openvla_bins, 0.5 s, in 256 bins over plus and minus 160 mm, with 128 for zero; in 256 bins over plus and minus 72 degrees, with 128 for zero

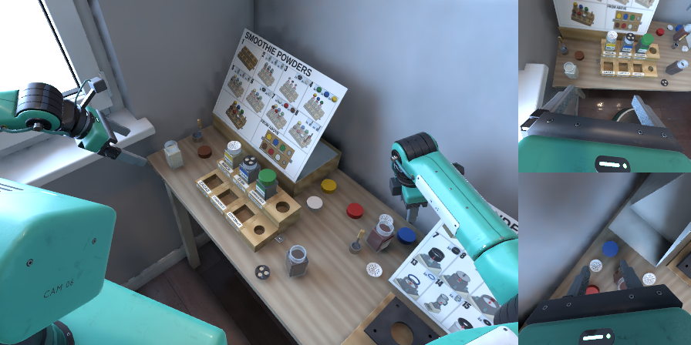R 387 89 862, 26 64 72, -2 75 -66, 58. L -304 -64 790, 51 28 81, 53 64 -55, 110. Base. Camera 1624, 2 -66 -75

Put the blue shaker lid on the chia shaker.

140 162 155 129 128 127 132 128 128 128 128 128 128 255 128 128 128
